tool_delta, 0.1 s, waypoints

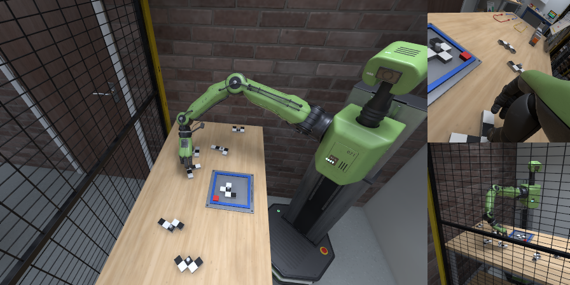R -119 734 648, 4 100 -3, -4 -3 -100, 22, tips 15 28 125, 24 65 126, 6 65 125, -10 40 66. Base. Camera 803, 0 67 74, 100 0 0

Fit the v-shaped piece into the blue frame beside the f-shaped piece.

R483484498500501512499t500500500i500500500m500500500r500500500 B500500500
